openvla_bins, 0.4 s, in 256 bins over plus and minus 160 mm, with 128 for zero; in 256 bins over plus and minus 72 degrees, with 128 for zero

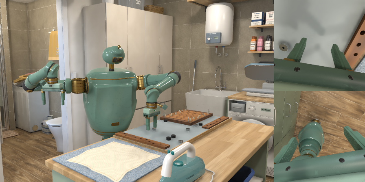R -506 72 1504, 0 99 14, -99 -2 14, 110. L 89 218 1502, 0 99 16, -65 12 -75, 60. Base. Camera 497, 0 -99 -14

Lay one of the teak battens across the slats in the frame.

128 128 128 128 128 128 255 87 145 73 128 128 128 139 128 128 128
